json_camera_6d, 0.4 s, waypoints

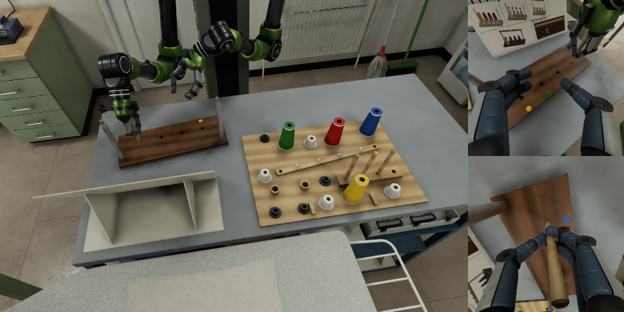R -354 -88 994, 3 60 80, -8 -79 60, 0, tips 0 -7 144, 12 8 145, -12 5 145. L -184 -227 982, -36 93 3, -89 -35 30, 44, tips 0 31 145, 12 -30 147, -12 -30 147. Base. Camera 813, -4 -60 -80
{"right": {"position": [-0.354, -0.088, 0.994], "rotation": [-0.996, 0.086, -0.024, -0.083, -0.794, 0.602], "gripper": 0.000, "thumb": [0.000, -0.007, 0.144], "index": [0.012, 0.008, 0.145], "middle": [-0.012, 0.005, 0.145]}, "left": {"position": [-0.184, -0.227, 0.982], "rotation": [-0.292, -0.079, -0.953, -0.888, -0.348, 0.301], "gripper": 0.044, "thumb": [0.000, 0.031, 0.145], "index": [0.012, -0.030, 0.147], "middle": [-0.012, -0.030, 0.147]}, "base": [0.000, 0.000, 0.000]}

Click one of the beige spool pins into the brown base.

{"right": {"position": [-0.355, -0.082, 0.998], "rotation": [-0.996, 0.087, -0.022, -0.083, -0.796, 0.600], "gripper": 0.000, "thumb": [0.000, -0.003, 0.143], "index": [0.012, 0.004, 0.145], "middle": [-0.012, 0.005, 0.145]}, "left": {"position": [-0.184, -0.227, 0.982], "rotation": [-0.292, -0.079, -0.953, -0.888, -0.348, 0.301], "gripper": 0.045, "thumb": [0.000, 0.032, 0.145], "index": [0.012, -0.030, 0.147], "middle": [-0.012, -0.030, 0.147]}, "base": [0.000, 0.000, 0.000]}
